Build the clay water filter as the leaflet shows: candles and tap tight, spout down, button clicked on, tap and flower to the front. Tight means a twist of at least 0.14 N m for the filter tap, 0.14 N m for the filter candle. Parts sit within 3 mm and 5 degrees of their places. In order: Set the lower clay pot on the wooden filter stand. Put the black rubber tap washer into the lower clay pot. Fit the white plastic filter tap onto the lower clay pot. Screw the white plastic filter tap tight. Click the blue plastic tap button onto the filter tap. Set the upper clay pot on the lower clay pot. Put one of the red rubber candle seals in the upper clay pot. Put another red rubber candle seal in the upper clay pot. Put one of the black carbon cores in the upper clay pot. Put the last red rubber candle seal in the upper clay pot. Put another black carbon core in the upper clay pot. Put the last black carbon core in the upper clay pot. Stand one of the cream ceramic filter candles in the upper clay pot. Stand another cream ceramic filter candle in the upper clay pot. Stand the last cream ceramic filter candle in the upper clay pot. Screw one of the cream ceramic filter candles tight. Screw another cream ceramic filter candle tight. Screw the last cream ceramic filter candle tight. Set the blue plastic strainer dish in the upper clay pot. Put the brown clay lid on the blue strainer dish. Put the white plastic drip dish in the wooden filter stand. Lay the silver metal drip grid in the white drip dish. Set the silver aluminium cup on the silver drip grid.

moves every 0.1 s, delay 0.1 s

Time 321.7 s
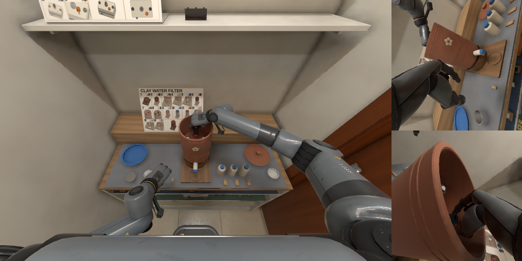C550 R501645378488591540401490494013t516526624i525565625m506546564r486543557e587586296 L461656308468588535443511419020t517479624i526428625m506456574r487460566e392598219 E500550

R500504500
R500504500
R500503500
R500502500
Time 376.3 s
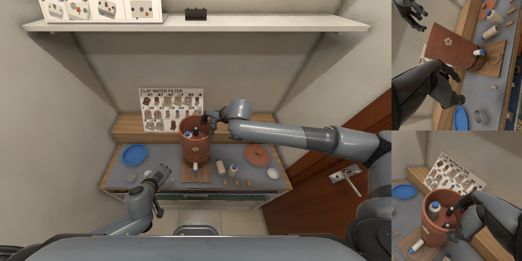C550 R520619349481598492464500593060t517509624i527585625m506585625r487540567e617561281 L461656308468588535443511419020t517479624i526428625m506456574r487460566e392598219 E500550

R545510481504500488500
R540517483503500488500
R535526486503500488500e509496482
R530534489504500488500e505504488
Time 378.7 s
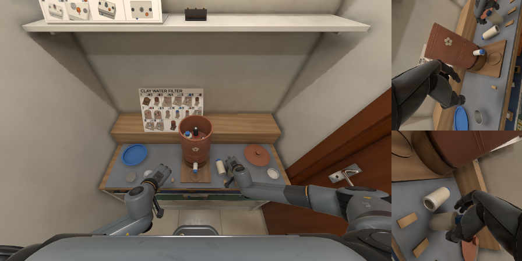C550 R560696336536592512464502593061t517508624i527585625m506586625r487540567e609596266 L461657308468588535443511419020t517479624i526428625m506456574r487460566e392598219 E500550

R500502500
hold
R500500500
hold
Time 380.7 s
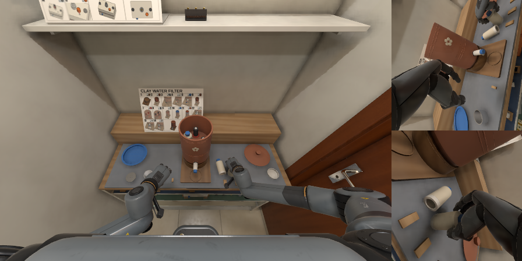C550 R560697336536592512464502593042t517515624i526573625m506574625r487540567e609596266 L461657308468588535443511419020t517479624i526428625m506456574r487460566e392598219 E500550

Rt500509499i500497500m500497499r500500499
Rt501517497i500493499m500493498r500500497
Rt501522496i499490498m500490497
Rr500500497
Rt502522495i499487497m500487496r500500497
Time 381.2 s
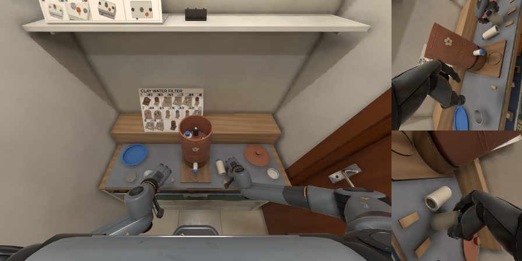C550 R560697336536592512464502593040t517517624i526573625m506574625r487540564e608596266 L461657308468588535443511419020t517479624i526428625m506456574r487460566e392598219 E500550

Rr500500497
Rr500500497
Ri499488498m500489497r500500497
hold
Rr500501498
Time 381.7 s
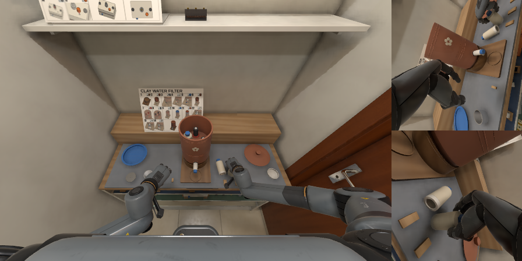C550 R560697336536592512464502593040t517517623i526573625m506573625r487540559e608596266 L461657308468588535443511419020t517479624i526428625m506456574r487460566e392598219 E500550

hold
hold
R500498499r500501499e501497503
R500497499
R500494500
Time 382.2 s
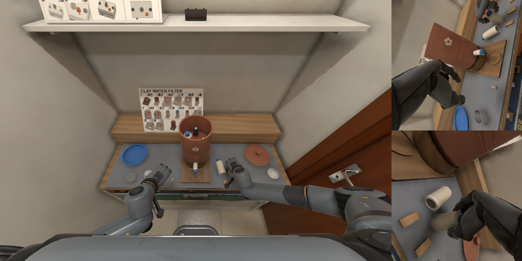C550 R560696335536592512464502593040t517517623i526573625m506573625r487542557e609595267 L461657308468588535443511419020t517479624i526428625m506456574r487460566e392598219 E500550

R500491500
R499486501
R498479501
R498471500
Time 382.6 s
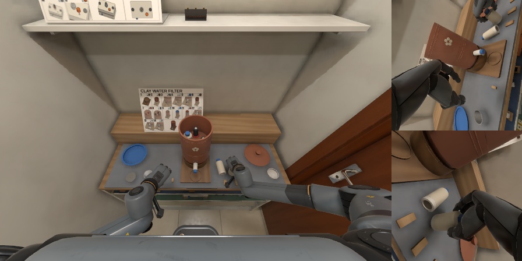C550 R559690336536592512464502593040t517517623i526573625m506573625r487542557e611592267 L461657308468588535443511419020t517479624i526428625m506456574r487460566e392598219 E500550

R498466499
R496460500e513478503
R495456501e512476505
R494452502500501500500e510476504
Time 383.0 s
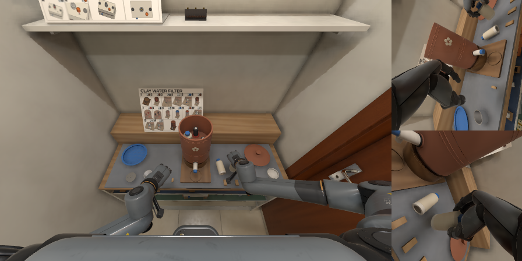C550 R558673336536592512464502593040t517517623i526573625m506573625r487542557e617583267 L461656308468588535443511419020t517479624i526428625m506456574r487460566e392598219 E500550

R492451503e508478504
R489450505500502500500e505480507
R487449506
R486448507499502499500
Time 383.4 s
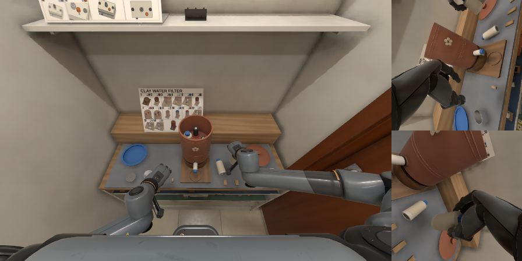C550 R554651338536593512466501594039t517517623i526573625m506573625r487542557e620574270 L461657308468588535443511419020t517479624i526428625m506456574r487460566e392598219 E500550

R486448507499503499500
R485447506500503500500e498483514
R484447506e496483516
R483450507500503500500e493487518
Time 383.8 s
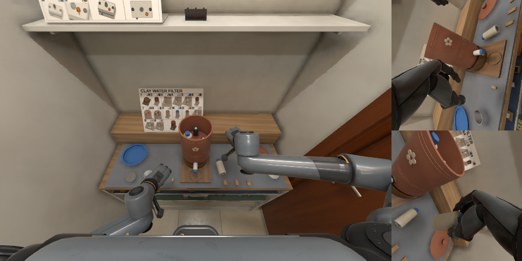C550 R547627340536593510469502595039t517517623i526573625m506573625r487542557e619566275 L461656308468588535443511419020t517479624i526428625m506456574r487460566e392598219 E500550

R481455509500504500500e488491522
R478461511500504499500
R474467512500505499500
R469475514500506500500
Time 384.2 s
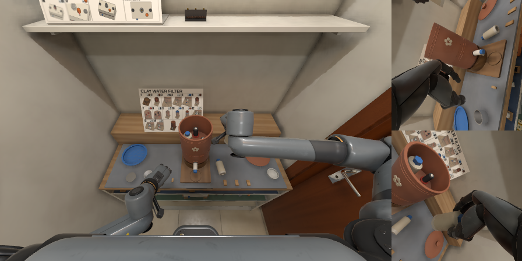C550 R537610344537592508476502597039t517517623i526573625m506573625r487542557e611565287 L461657308468588535443511419020t517479624i526428625m506456574r487460566e392598219 E500550

R466481515500507500500
R466487516500508500500
R467491517500508500500e461501529
R469495516501509500500e462500525
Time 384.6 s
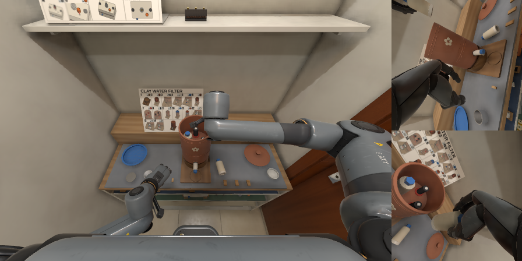C550 R523604351538592502488503599039t517517623i526573625m506573625r487542557e595567300 L461657308468588535443511419020t517479624i526428625m506456574r487460566e392598219 E500550

R472498516501510500500
R477502514500510500500
R482507512500510500500
R488511508501510500500
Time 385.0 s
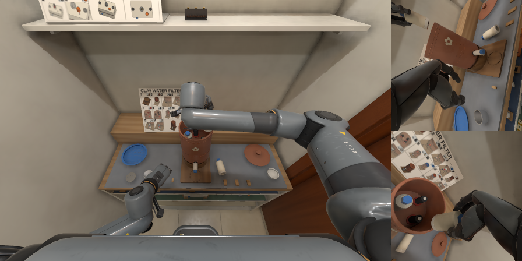C550 R512605357538592496503503600039t517517623i526572625m506573625r487542557e580568307 L461656308468588535443511419020t517479624i526428625m506456574r487460566e392598219 E500550

R493513505501510500500
R497515503500509500500
R500517501500508500500
R501517500501506500500
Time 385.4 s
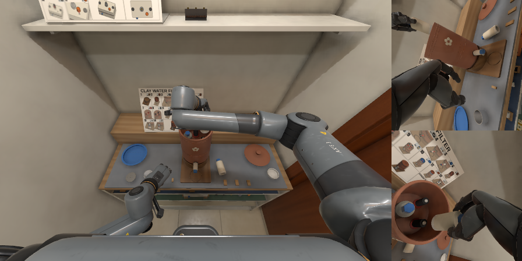C550 R510612359538592491518502598039t517517623i526572625m506573625r487542557e573572308 L461656308468588535443511419020t517479624i526428625m506456574r487460566e392598219 E500550

R501516500501505501500
R501515500500505501500
R500513500500504500500
R500511500500503500500e497502500
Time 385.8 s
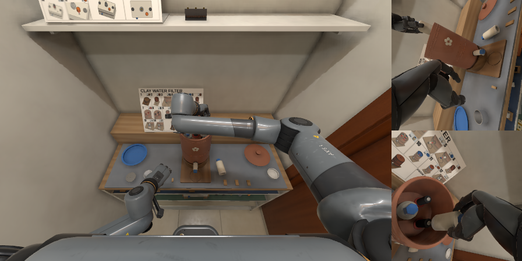C550 R510619359536593489525502597039t517517623i526572625m506573625r487542557e571575307 L461656308468588535443511419020t517479624i526428625m506456574r487460566e392598219 E500550

R500509500500502500500
R500506499
R500503499500501500500
hold
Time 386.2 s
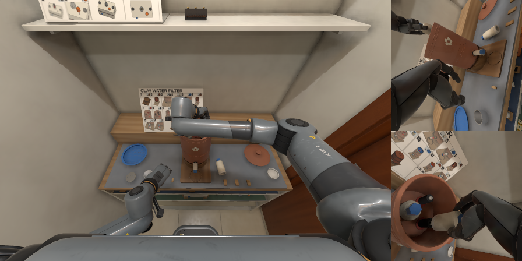C550 R510622359536592488527502596039t517517623i526572625m506573625r487542557e570576307 L461656308468588535443511419020t517479624i526428625m506456574r487460566e392598219 E500550

R500500500
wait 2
R501500499501500501500
R501501498501500503500
R501503497501500504500
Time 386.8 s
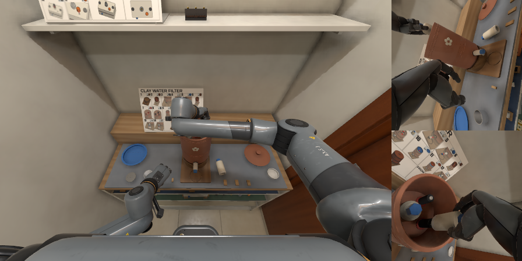C550 R510622359535593488528502596039t517517623i526572625m506573625r487542557e572576307 L461656308468588535443511419020t517479624i526428625m506456574r487460566e392598219 E500550

R501504498501500504500
R501505499
R500505499
R499505500
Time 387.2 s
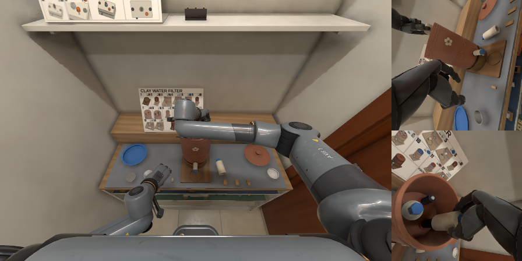C550 R510625358531595489528502596039t517517623i526572625m506573625r487542557e573578306 L461656308468588535443511419020t517479624i526428625m506456574r487460566e392598219 E500550

R499504500
R500503500
hold
hold
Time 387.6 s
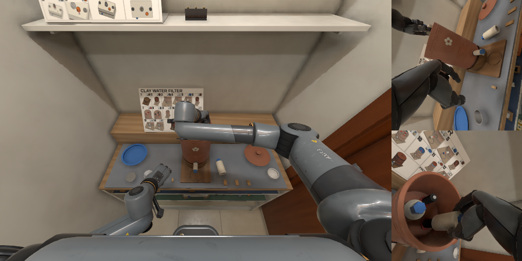C550 R510626358531595489528502596039t517517623i526572625m506573625r487542557e573578305 L461656308468588535443511419020t517479624i526428625m506456574r487460566e392598219 E500550

hold
R500500500
R499501500t503522496i499488497m500489496r500501499
R500502499
R500502499500500501500
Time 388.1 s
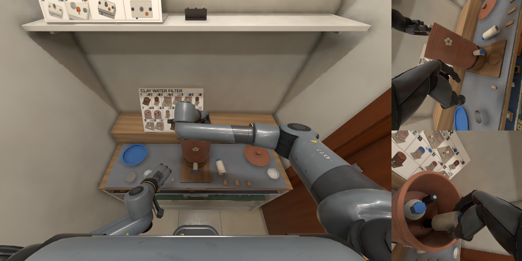C550 R510627358531595489527502596039t517517623i526572625m506573624r486543557e573579305 L461656308468588535443511419020t517479624i526428625m506456574r487460566e392598219 E500550

R500503500
R500503500
R500503499
R500503499
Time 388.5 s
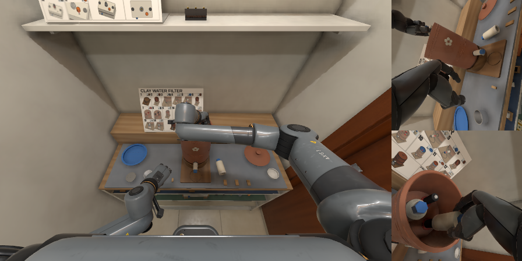C550 R510628358530595489527502596039t517516624i526572625m506572624r486543556e573579305 L461656308468588535443511419020t517479624i526428625m506456574r487460566e392598219 E500550

R500504500
R500504500
R500505500
R500505500
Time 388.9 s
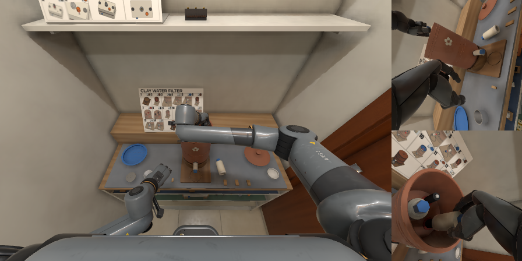C550 R510630358530595489527502596039t517516624i526572625m506572624r486543556e573580305 L461656308468588535443511419020t517479624i526428625m506456574r487460566e392598219 E500550

hold
hold
hold
R501501500
R501503500
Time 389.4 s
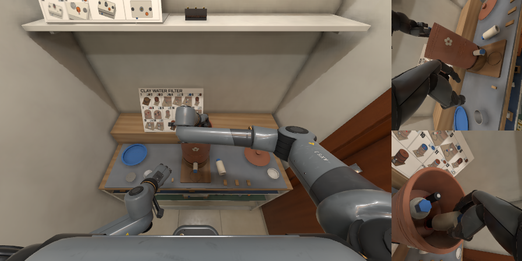C550 R510632358530595489527502596039t517516624i526572625m506572624r486543556e573581304 L461656308468588535443511419020t517479624i526428625m506456574r487460566e392598219 E500550

R501505500
R500507500
R500508500
R500508500
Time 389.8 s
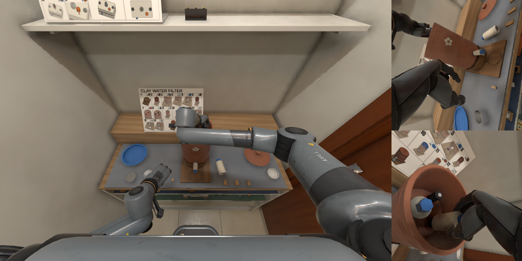C550 R510635358530595489528503596039t517516624i526572625m506572624r486543556e572582304 L461656308468588535443511419020t517479624i526428625m506456574r487460566e392598219 E500550

R500507500e499499500
R500507500
R500507500
R500507499
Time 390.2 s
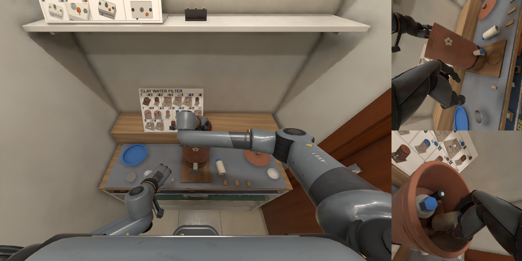C550 R510638359530595489528502596039t517516624i526572625m506572624r486543556e572583304 L461657308468588535443511419020t517479624i526428625m506456574r487460566e392598219 E500550

R500505499
R500504499
R500504500t501523496m500490498
R500503500
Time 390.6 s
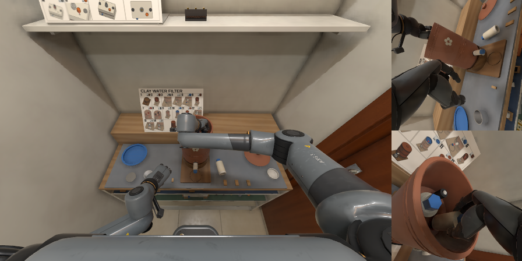C550 R510641358530595489527502596039t517516624i526572625m506572624r486543556e572584303 L461657308468588535443511419020t517479624i526428625m506456574r487460566e392598219 E500550

R500502500
R500502500
hold
R501501500
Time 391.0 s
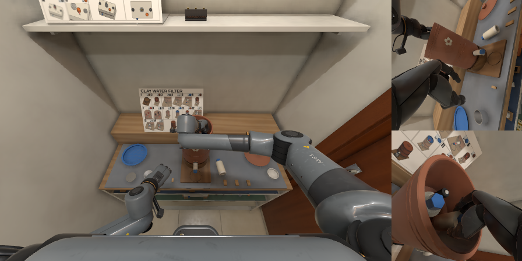C550 R510642358530595489527503596039t516516624i526572625m506573625r486543556e571584303 L461657308468588535443511419020t517479624i526428625m506456574r487460566e392598219 E500550

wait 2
R501500500
Rt502518497i500492498m500492498
Rt501506499i500497499m500497499
Rt500499500i500501500m500501500
Rt500499500i500501500m500501500
Rt500498500i500502500m500502500
Rt500498500i500502500m500502500
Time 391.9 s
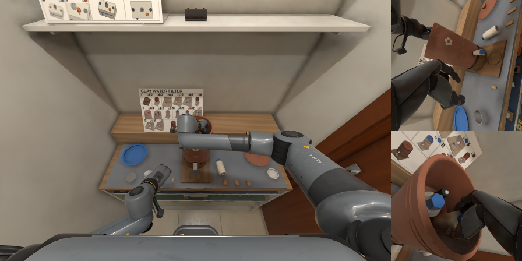C550 R510642358530595489527502596044t517513624i526574625m506575625r486543556e571584303 L461657308468588535443511419020t517479624i526428625m506456574r487460566e392598219 E500550

Rt500496500i501507500m500506500r500499502
Rt500497500i501506500r500499505
Rt501500500r500499505
Rt500502500i500501500r500499505
Rr500499505
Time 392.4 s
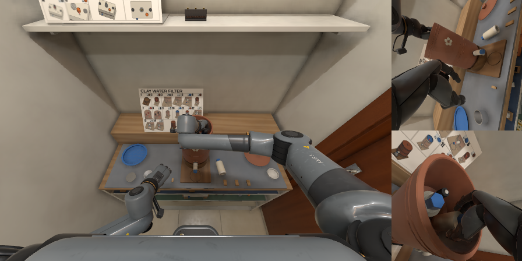C550 R510642358530595489527502596052t517511624i527580625m506580625r487542561e571584303 L461657308468588535443511419020t517479624i526428625m506456574r487460566e392598219 E500550

Rr500499504
Rt500501500r500499503
hold
Rr500500501
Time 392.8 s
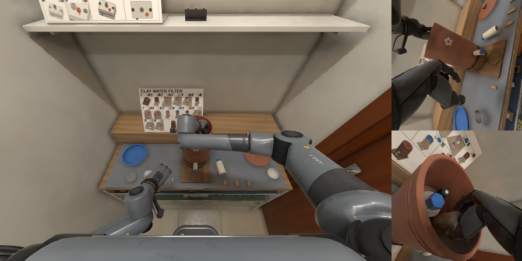C550 R510642358530595489527502596051t517513624i527580625m506580625r487540566e571584303 L461657308468588535443511419020t517479624i526428625m506456574r487460566e392598219 E500550

R500499500
R500498500
R500496500
R500493500
R501490499
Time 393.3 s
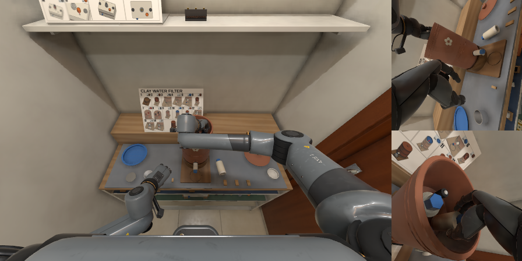C550 R510640358530595489527502596050t517513624i527580625m506580625r487540566e572583303 L461657308468588535443511419020t517479624i526428625m506456574r487460566e392598219 E500550

R501487500
R500484500
R500480500
R500478500i500501500e502490505
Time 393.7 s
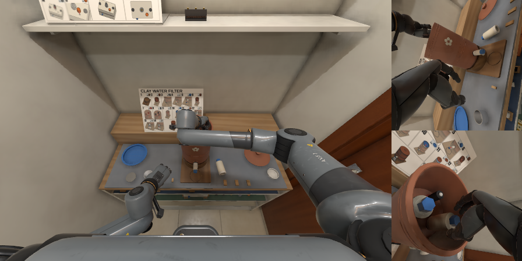C550 R510633358530595489527502596050t517513624i527580625m506580625r487540566e573581304 L461657308468588535443511419020t517479624i526428625m506456574r487460566e392598219 E500550

R500476500500499500500
R502475499500498500500t500499500m500501500
R505477498500496501500
R508480497500493502500i500501500m500501500
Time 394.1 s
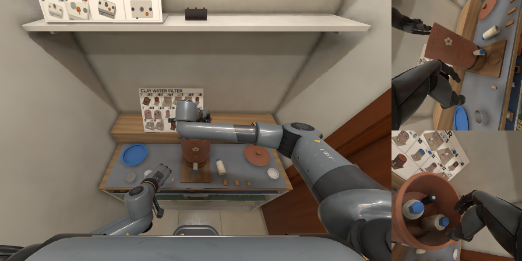C550 R511622358529595491524502597051t517513624i527581625m506581625r487540566e576577305 L461656308468588535443511419020t517479624i526428625m506456574r487460566e392598219 E500550

R511485495499489503500t500499500
R514489495499486504500t500499500i500501500m500501500
R516493494500484505500i500501500
R518494493500483505500t500498500i500501500m500502500e539490482
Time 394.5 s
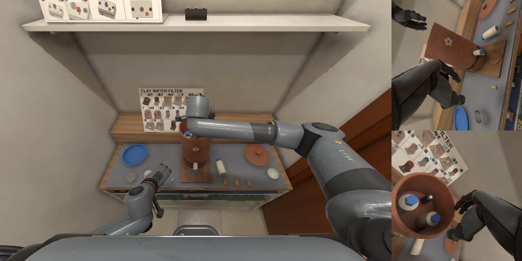C550 R517617356525597496503503600053t517512624i527582625m506582625r487540566e589574301 L461656308468588535443511419020t517479624i526428625m506456574r487460566e392598219 E500550

R518495493500482505500i500501500
R517495493499482506500i500502500
R517496493499483506500
R518496494500482506500t500499500m500501500
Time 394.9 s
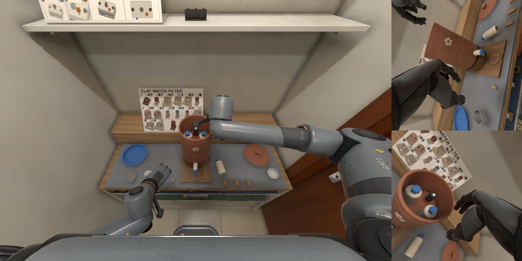C550 R525615353518598501476503597056t517511624i527583625m506583625r487540566e605570291 L461657308468588535443511419020t517479624i526428625m506456574r487460566e392598219 E500550

R517497494499482506500
R517498495498483505500
R517500496498483505500
R517502497497483506500t500499500
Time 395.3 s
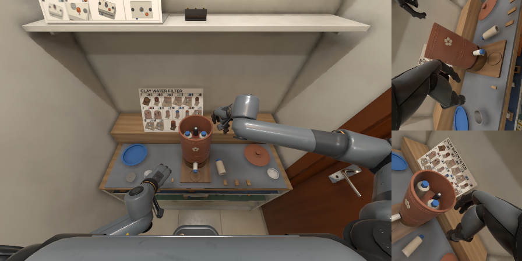C550 R532615351509600503450502587057t516510624i527584625m506584625r487540566e617563280 L461657308468588535443511419020t517479624i526428625m506456574r487460566e392598219 E500550

R516504498496483506500
R516505499495483506500
R516505500495482505500
R516504500496482505500i500501500m500501500
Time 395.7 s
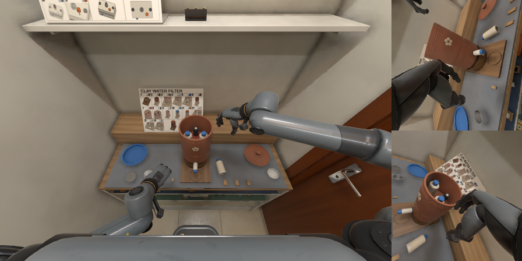C550 R539617350501600497428502570058t516509624i527584625m506584625r487540566e622556274 L461657308468588535443511419020t517479624i526428625m506456574r487460566e392598219 E500550

R516505499496483505500
R516505499496483505500
R516505499496483506500
R515505499495482506500
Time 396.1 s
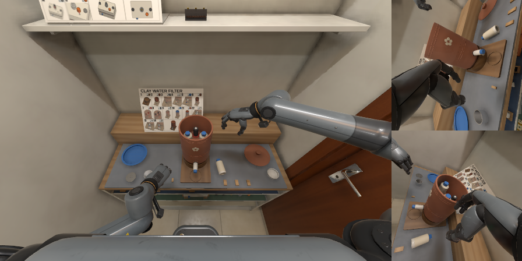C550 R546619350494599491413499549059t516509624i527585625m506585625r487540566e622554272 L461657308468588535443511419020t517479624i526428625m506456574r487460566e392598219 E500550

R513507499495482505500
R509510499495482505500
R505514500495482504500
R501518502494482504500e484518522
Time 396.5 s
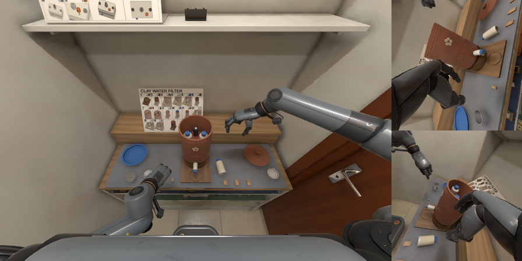C550 R551623350490598482403494523059t516509624i527585625m506585625r487540566e619561277 L461657308468588535443511419020t517479624i526428625m506456574r487460566e392598219 E500550

R495524503494483503500e478520526
R491527503494483503500e474522527
R490529503494483503500
R490529503494484502500
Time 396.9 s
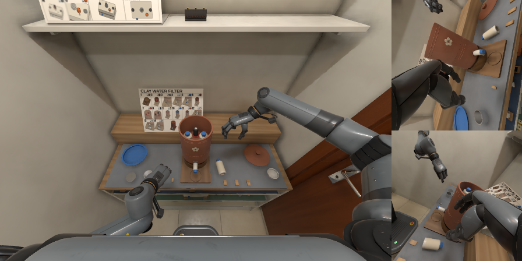C550 R548634351491595470401489498059t516509624i527585625m506585625r487540566e608570289 L461656308468588535443511419020t517479624i526428625m506456574r487460566e392598219 E500550

R490525502495486501500
R492520501496489501500
R495514500497493501500
R497508500499496500500
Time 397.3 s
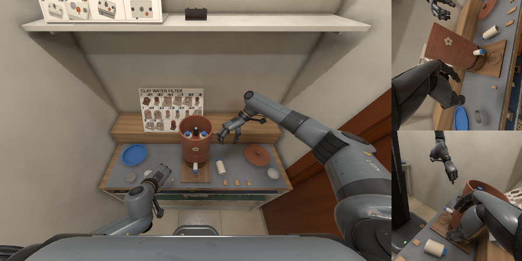C550 R545643351494592462403486481059t516509624i527585625m506585625r487540566e595576296 L461656308468588535443511419020t517479624i526428625m506456574r487460566e392598219 E500550

R499503500500498500500
hold
R500500500
hold
hold
